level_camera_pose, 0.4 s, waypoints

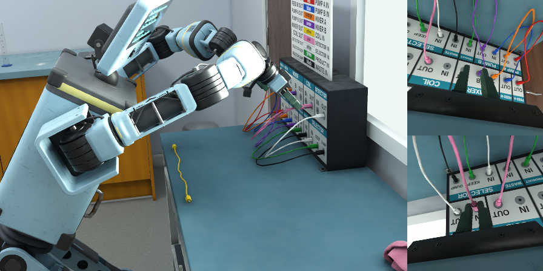R 252 490 1714, 63 77 8, -14 1 99, 13. L 170 467 1888, 62 77 17, -26 0 96, 24. Base. Camera 1540, -2 32 95, 100 6 0
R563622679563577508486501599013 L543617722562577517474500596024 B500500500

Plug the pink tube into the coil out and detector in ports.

R563622678564576508486501599000 L540616725561577517473499596024
